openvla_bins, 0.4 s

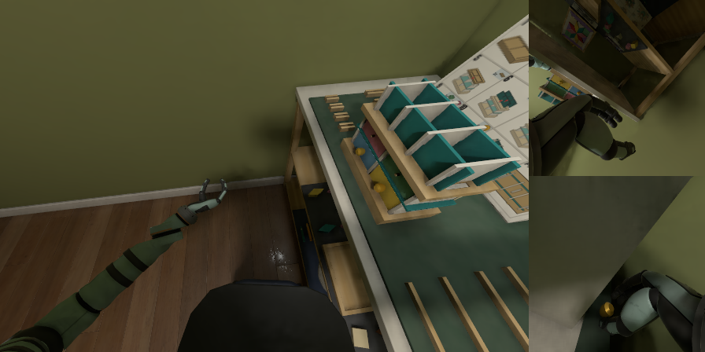R 763 -31 464, 11 28 95, 14 -95 26, 32, tips 13 17 104, 18 61 105, 3 62 106. L -166 22 590, 8 -88 46, -100 -7 5, 36, tips 12 -15 105, 18 -63 105, 3 -63 105. Base. Camera 1219, -1 -52 -86

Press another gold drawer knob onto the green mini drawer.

128 128 129 128 128 128 81 128 132 128 128 127 128 128 125 127 128 128 128 128 128 128 113 128 128 128 128 128 128 128 128 128 128 128 128
